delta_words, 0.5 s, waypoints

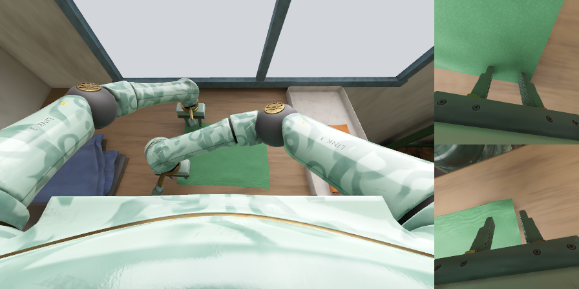R -144 597 159, 0 100 0, -100 0 5, 45. L -105 630 413, 1 100 0, -100 1 5, 45. Base. Head 0 64. Camera 1426, 0 90 44, 100 0 0

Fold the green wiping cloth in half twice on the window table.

R right 0 L left 9 away 4 tipaway 0
